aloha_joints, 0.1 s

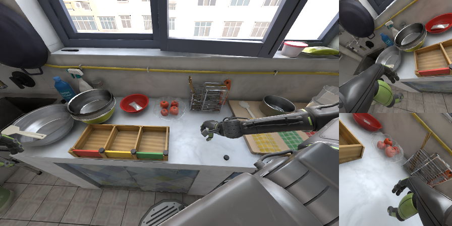R joints -2 97 -37 133 20 -47 90, 340 -377 66, 1 0 -100, 98 -22 1, 37, tips 15 21 125, 24 73 125, 6 74 126, -10 40 66, -21 39 59. L joints 104 82 -98 116 71 -65 40, 463 372 243, 0 0 -100, -100 -3 0, 34, tips 15 -22 125, 24 -71 126, 6 -71 126, -10 -40 66, -21 -39 60. Torso joints 422. Base. Head -25 45. Camera 94 -35 613, 64 -30 -71, -42 -91 0
[1.814, 1.426, -1.706, 2.018, 1.246, -1.131, 0.699, 0.35, 0.015, -0.022, 0.125, 0.024, -0.071, 0.126, 0.006, -0.071, 0.126, -0.010, -0.040, 0.066, -0.021, -0.039, 0.060, -0.030, 1.692, -0.653, 2.319, 0.350, -0.817, 1.570, 0.39, 0.015, 0.021, 0.125, 0.024, 0.073, 0.125, 0.006, 0.074, 0.126, -0.010, 0.040, 0.066, -0.021, 0.039, 0.059, 0.422, 0.000, 0.000, 0.000, -0.435, 0.786]

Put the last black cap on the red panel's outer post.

[1.814, 1.426, -1.706, 2.019, 1.246, -1.131, 0.700, 0.35, 0.015, -0.022, 0.125, 0.024, -0.070, 0.126, 0.006, -0.071, 0.126, -0.010, -0.040, 0.066, -0.021, -0.039, 0.060, 0.038, 1.838, -0.908, 2.333, 0.105, -0.676, 1.828, 0.39, 0.015, 0.020, 0.125, 0.024, 0.073, 0.126, 0.006, 0.074, 0.125, -0.010, 0.040, 0.065, -0.022, 0.040, 0.058, 0.422, 0.000, 0.000, 0.000, -0.434, 0.786]
